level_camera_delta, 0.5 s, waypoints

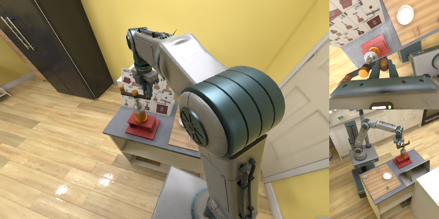R -81 340 412, 0 100 -1, 79 -1 -61, 22. Camera 1464, 0 74 67, 100 0 0

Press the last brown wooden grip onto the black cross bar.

R500499499501500501513
